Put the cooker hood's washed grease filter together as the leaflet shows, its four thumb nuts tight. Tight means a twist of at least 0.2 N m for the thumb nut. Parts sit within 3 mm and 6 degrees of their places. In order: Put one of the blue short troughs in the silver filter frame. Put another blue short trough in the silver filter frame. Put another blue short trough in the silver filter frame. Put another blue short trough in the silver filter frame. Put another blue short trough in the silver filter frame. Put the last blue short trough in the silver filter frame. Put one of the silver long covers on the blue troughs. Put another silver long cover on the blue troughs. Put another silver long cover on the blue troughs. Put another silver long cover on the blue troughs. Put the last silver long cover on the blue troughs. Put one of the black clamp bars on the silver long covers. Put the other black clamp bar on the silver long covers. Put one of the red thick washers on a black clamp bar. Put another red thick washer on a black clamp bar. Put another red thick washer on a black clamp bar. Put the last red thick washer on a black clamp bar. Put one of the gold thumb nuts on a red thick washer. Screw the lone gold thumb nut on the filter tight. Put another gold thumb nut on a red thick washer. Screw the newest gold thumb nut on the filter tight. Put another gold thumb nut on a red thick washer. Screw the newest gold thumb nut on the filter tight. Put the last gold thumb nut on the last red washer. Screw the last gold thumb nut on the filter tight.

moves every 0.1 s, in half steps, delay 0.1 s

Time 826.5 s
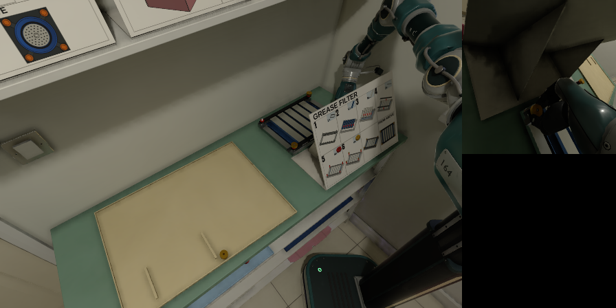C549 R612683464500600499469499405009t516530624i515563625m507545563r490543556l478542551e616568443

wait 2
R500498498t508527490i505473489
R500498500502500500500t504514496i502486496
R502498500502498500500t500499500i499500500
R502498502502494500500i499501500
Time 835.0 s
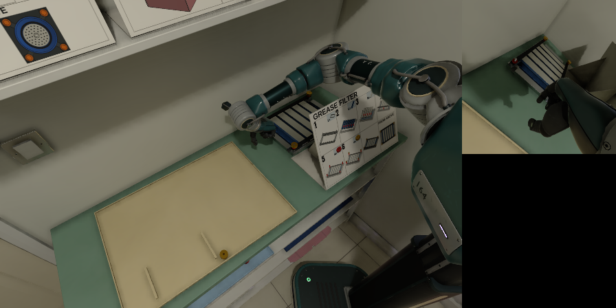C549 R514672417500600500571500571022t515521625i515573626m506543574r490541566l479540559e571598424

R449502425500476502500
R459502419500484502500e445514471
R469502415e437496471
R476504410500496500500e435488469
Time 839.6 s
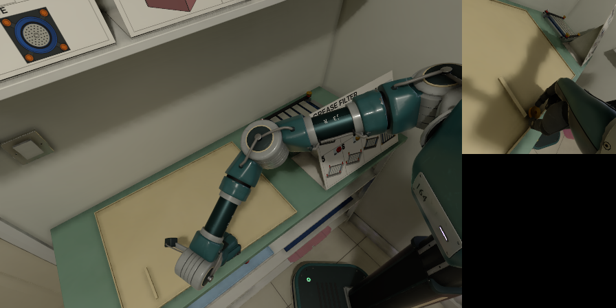C549 R481690315500600499552501585014t515524625i516562626m506543574r490541566l479540559e514603348

Ri501494498
Rt501511497i502490497m500500497r500500498l500500498
Rt502514496i502487495r500500497
Ri502488496m500500497l501500497
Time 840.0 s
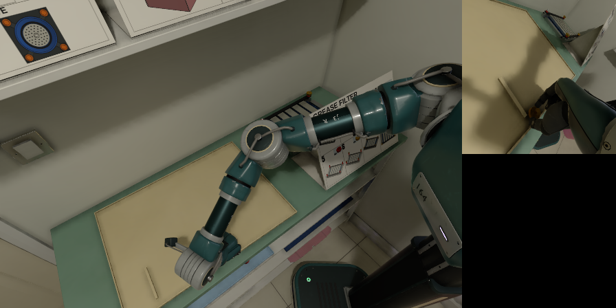C549 R481690315500600499552501585012t514525625i516560626m506544573r490541565l479540558e514603348

Rm500500497r500500497
Rm500500497r500500497l501501498
Rm500500497l500500498
Rm500500497r500500497l500500498
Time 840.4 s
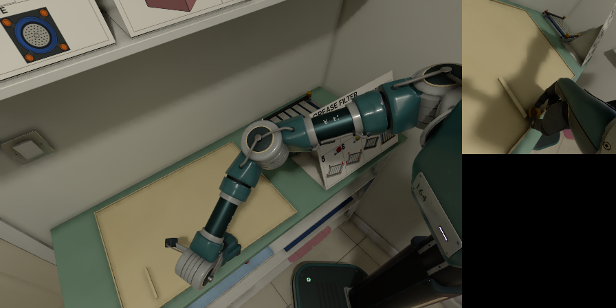C549 R481690315500600500552500585012t515525624i516560625m506544569r490541561l479540555e514603348

hold
Rm500500497r500501497l500501498
hold
R502498500m500500497r500501498l500501498
R502494500
R504490498
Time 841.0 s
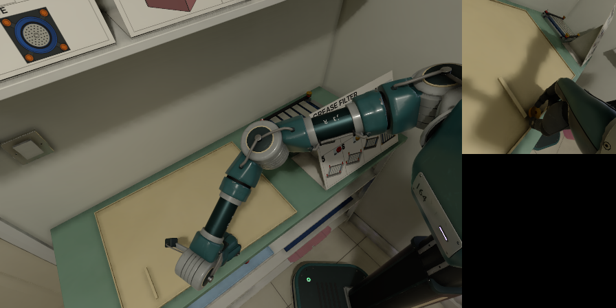C549 R481690315500600500552500585012t515525624i516560625m506544565r490541557l479541552e514603347

R504486498t502514497m500501499r499501499l500501499
R502482498
R502482500
R502482498
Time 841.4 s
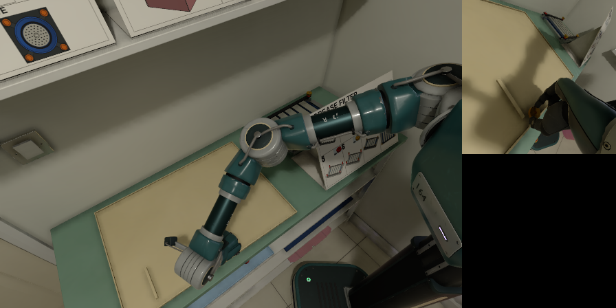C549 R482688315500600500552500585012t515525624i516560626m506545563r490542556l478542551e513601349

R502486498
R502492498
hold
hold
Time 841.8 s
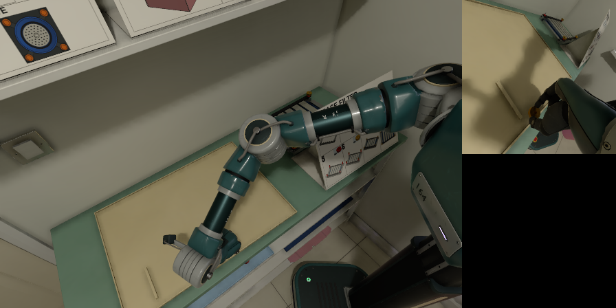C549 R481685315500600500552500585012t515525624i516560626m506545563r490542556l478542551e513600350

R504482506
R506466514
R507454532500498500500
R511454546500494500500
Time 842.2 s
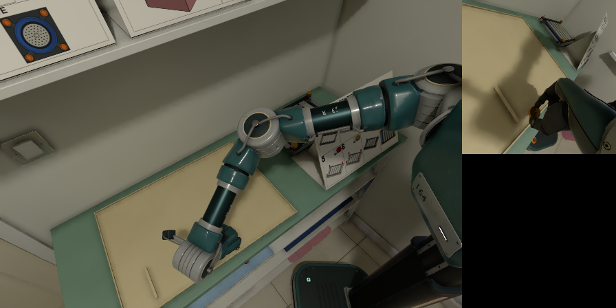C549 R482681318500600500552500586012t515525624i516560626m506545563r490542556l478542551e512598353

R515466564500486500500
R517484578502480500500
R519492584502476500500
R519494584500476498500
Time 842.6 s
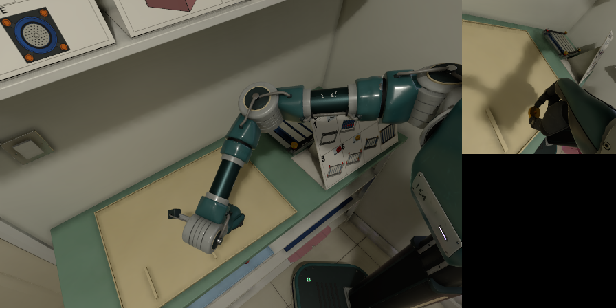C549 R485675333500600500542500591012t515525624i516560626m506545563r490542556l478542551e513591368

R519494584500476498500
R519496586502476500500
R517496586502476500500
R517494586500476500500
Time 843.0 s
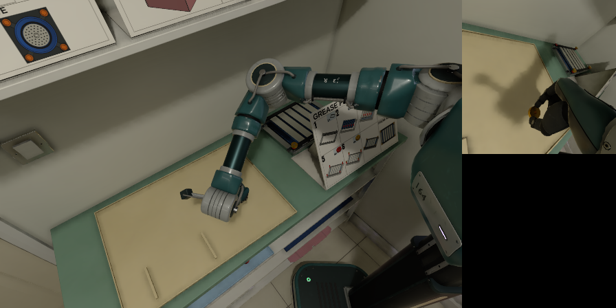C549 R489674351500600500525500597012t515526624i516560626m506545563r490542556l478542551e518586384

R517492586500476500500
R519492586502478500500
R519492586502478500500
R519494584500476500500
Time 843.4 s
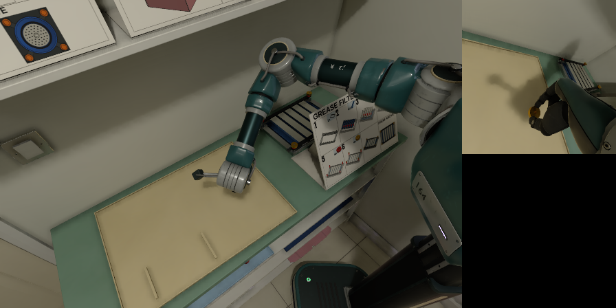C549 R492673370500600500508500600012t515526624i516560626m506545563r490542556l478542551e527581399

R519496584500476500500t500508498i501492498r500501500
R521498586500476500500t499503499e573494565
R500498494500500500500t498494502i498507503m500499511r501498510l501497509e498502498
Rt499498503i499503503
